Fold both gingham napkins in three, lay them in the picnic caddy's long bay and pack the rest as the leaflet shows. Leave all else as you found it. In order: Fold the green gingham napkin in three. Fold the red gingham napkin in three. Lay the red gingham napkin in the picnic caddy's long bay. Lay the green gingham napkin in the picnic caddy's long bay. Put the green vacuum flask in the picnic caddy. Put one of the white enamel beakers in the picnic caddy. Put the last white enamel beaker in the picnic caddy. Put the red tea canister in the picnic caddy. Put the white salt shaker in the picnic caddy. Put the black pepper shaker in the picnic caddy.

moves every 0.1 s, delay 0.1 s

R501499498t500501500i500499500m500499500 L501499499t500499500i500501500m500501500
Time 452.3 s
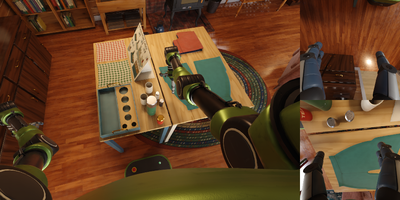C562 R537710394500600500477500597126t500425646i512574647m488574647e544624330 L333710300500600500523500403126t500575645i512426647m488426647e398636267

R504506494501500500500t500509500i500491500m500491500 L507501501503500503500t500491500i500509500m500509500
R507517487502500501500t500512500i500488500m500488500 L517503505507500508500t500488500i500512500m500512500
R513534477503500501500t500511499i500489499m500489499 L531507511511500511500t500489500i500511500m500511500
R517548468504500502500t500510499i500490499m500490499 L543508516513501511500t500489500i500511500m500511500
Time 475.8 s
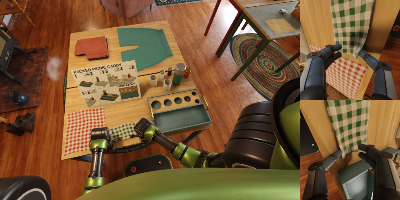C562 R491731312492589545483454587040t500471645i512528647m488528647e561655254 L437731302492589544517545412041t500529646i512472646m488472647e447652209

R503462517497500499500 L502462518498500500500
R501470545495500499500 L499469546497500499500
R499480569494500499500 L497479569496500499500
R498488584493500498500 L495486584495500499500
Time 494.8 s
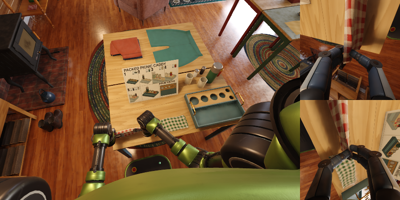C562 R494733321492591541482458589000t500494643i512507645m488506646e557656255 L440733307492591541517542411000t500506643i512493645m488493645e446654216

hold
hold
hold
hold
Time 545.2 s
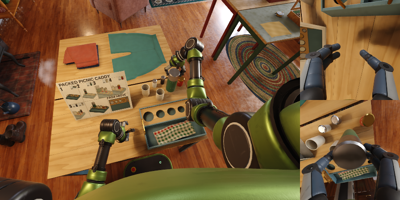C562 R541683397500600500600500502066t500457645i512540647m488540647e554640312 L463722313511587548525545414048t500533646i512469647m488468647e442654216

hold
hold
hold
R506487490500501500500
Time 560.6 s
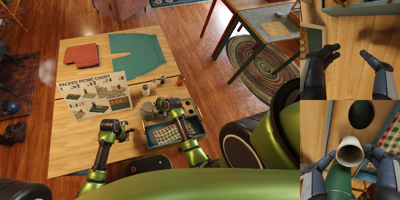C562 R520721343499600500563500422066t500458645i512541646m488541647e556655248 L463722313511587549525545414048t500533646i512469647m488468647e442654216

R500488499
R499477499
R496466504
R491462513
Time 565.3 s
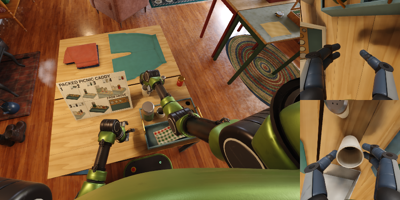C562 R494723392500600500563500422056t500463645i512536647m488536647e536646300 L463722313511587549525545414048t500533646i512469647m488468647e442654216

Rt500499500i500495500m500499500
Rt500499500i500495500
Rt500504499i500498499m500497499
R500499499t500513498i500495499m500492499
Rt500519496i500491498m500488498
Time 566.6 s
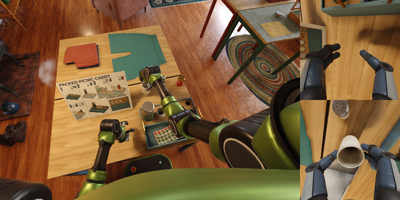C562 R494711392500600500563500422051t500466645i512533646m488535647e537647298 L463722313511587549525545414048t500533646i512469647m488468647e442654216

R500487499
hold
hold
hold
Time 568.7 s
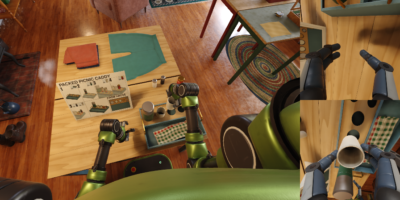C562 R538698350500600500552500415051t500466645i512533646m488535647e552655249 L463722313511587549525545414048t500533646i512469647m488468647e442654217

R504528495
R501524497500500499500
R500516498
hold
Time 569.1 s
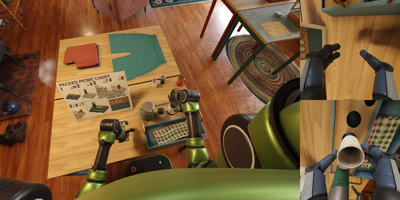C562 R540707348500600500552500414051t500466645i512533646m488535647e552655247 L463722313511587548525545414048t500533646i512469647m488468647e442654216

hold
hold
R500500499
hold
hold
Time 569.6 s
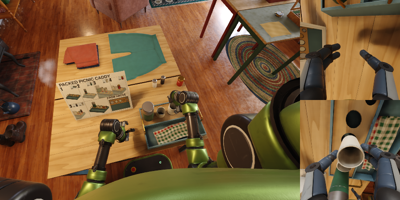C562 R540709348500600500552500415051t500466645i512533646m488535647e552655247 L463722313511587549525545414048t500533646i512469647m488468647e442654216

R501502501
R502505503
R502508503
R501510502
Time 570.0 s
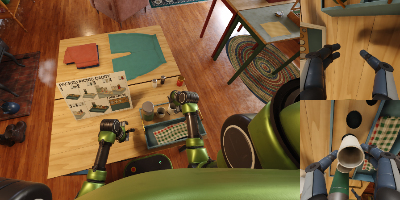C562 R540710349500600500552500415051t500466645i512533646m488535647e552655247 L463722313511587549525545414048t500533646i512469647m488468647e442654216

R500511500
R500512500
R500515499
R500518499
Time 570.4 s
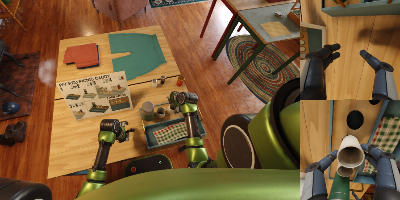C562 R540714349500600500552500415051t500466645i512533646m488535647e552655248 L463722313511587548525545414048t500533646i512469647m488468647e442654216

R500520499
R500519498
R500514498
hold
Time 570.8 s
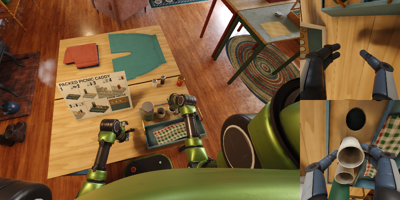C562 R540720349500600500552500415051t500466645i512533646m488535647e552655248 L463722313511587548525545414048t500533646i512469647m488468647e442654216

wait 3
R501500499t500508499i500493499m500493499
Rt500501500i500499500m500500501
Rt500499500i500502500m500502500
Rt500498500i500503500m500503500
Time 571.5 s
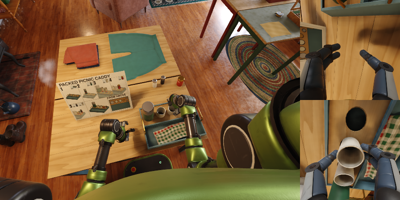C562 R540721349500600500552500415055t500464645i512534646m488537647e552655248 L463722313511587549525545414048t500533646i512469647m488468647e442654216

R500499499t500497500i500504500m500503500
R500499499t500494500i500507500m500505500
Rm500503500
Rm500502500
R500497499
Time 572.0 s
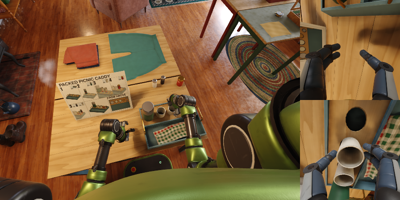C562 R540721349500600500552500415065t500458645i512541647m488541647e552655248 L463722313511587549525545414048t500533646i512469647m488468647e442654216

R500488499
R500476500
R502466506
R505461516
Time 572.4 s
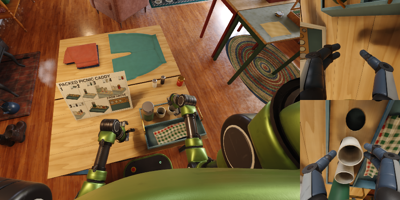C562 R540717349500600500552500415066t500458645i512541646m488541647e552655248 L463722313511587549525545414048t500533646i512469647m488468647e442654216

R512469535
R518481554
R523491568
R526496574
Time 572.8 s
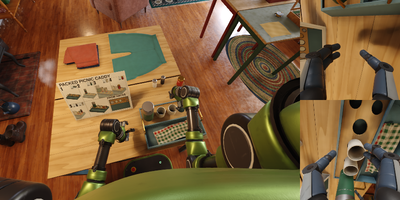C562 R544708361500600500552500415066t500458645i512541646m488541647e552656263 L463722314511587549525545414048t500533646i512469647m488468647e442654217

R527499575
R527500574
R527500575
R526499576
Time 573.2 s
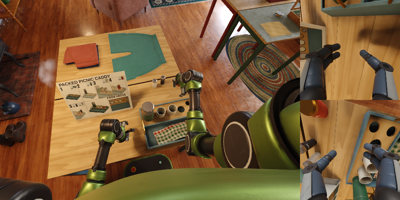C562 R552708385500600499552499415066t500458645i512541646m488541647e554652287 L463722313511587548525545414048t500533646i512469647m488468647e442654216

R525500573501500500500
R522502566
R517509548
R511514529
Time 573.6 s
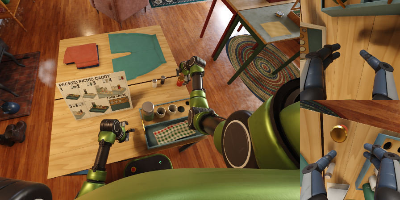C562 R560709408500600499552499415066t500458645i512541646m488541647e558641310 L463722313511587548525545414048t500533646i512469647m488468647e442654216

R505513512
hold
hold
hold
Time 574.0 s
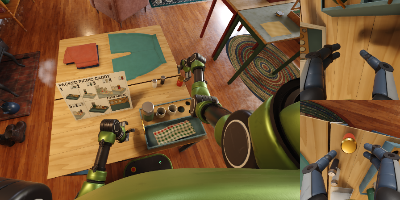C562 R562713413500600499552500415066t500458645i512541646m488541647e559638314 L463722313511587549525545414048t500533646i512469647m488468647e442654215

hold
hold
hold
hold
hold
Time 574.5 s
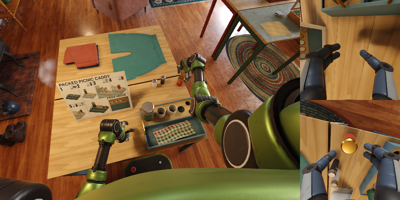C562 R562713413500600500552500415066t500458645i512541646m488541647e559638314 L463722313511587549525545414048t500533646i512469647m488468647e442654216

R499498499
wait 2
R500510500t500496501i500504500m500504500
R501520501
R501527501t500497500i500503500
R501526500
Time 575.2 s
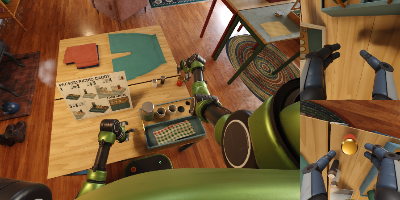C562 R562717413500600500552500415073t500454646i512544646m488544647e560636317 L463722313511587549525545414048t500533646i512469647m488468647e442654216

R501518500
hold
hold
hold
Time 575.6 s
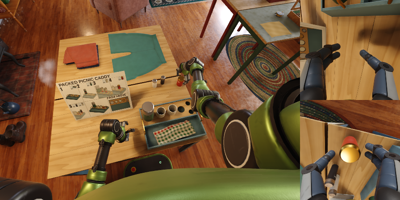C562 R562723414500600500552500415074t500454645i512545646m488545647e560634319 L463722313511587548525545414048t500533646i512469647m488468647e442654215

R499499498
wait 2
Rt500505500i500496500m500496500
Ri500495500m500495500
Rt500505500i500495500
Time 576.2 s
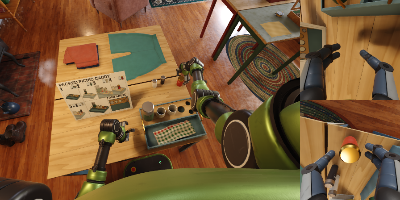C562 R562723414500600500552500415070t500456645i512543646m488543647e560635319 L463722313511587548525545414048t500533646i512469647m488468647e442654216

Rt500505500i500495500m500495500
Rt500505500i500495500m500495500
Rt500505500i500495500m500495500
Rt500505500i500495500m500495500
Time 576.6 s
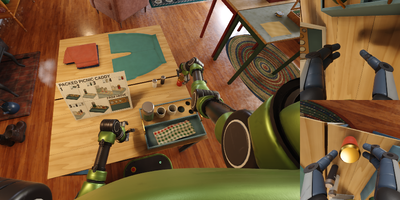C562 R562723414500600500552500415058t500462645i512537647m488537647e560635319 L463722313511587549525545414048t500533646i512469647m488468647e442654216

Rt500505500i500495500m500495500
Rt500505500i500495500m500495500
Rt500505500i500495500m500495500
Rt500505500i500495500m500494500
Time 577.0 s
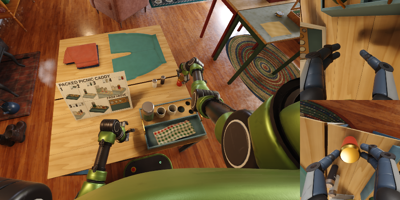C562 R562723414500600500552500415047t500468645i512532647m488532647e560635319 L463722313511587548525545414048t500533646i512469647m488468647e442654216

Rt500499500i500495500m500499500
Rt500506499i500496499m500495499
Rt500512497i500492498m500491498
Rt500518495i500489497m500487497
hold
Rt500517495i500487497m500486496
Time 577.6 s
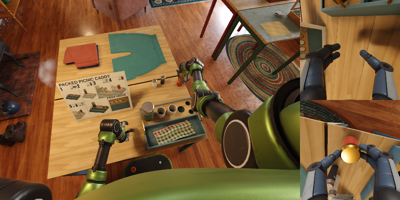C562 R562723414500600500552500415042t500470645i512529646m488530647e560635319 L463722313511587548525545414048t500533646i512469647m488468647e442654216

hold
R500497499t500516496
R499493499
R499487499
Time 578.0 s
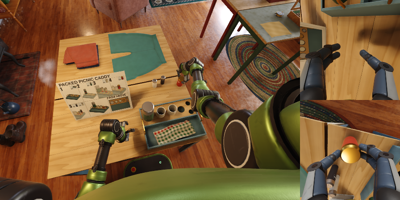C562 R562723414500600500552500415042t500471645i512529646m488530647e560635319 L463722313511587548525545414048t500533646i512469647m488468647e442654216

R500475499
R500464499
R500462499
R500466499
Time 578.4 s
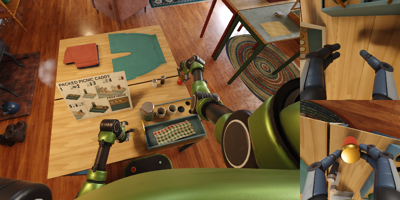C562 R562715414500600500552500415042t500471645i512529646m488530647e560638315 L463722313511587548525545414048t500533646i512469647m488468647e442654215

R500477499
hold
hold
hold
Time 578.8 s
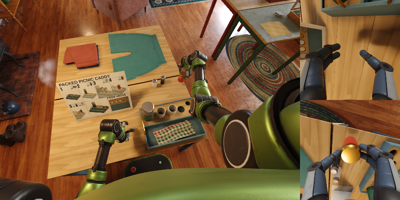C562 R562708414500600500552500415042t500471645i512529646m488530647e560638314 L463722313511587548525545414048t500533646i512469647m488468647e442654216

hold
hold
R498488492
R497480483
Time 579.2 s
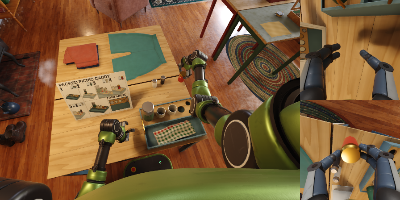C562 R562707413500600500552500415042t500471645i512529646m488530647e559639314 L463722313511587548525545414048t500533646i512469647m488468647e442654215

R496480462
R496487442
R495492427
R494495420
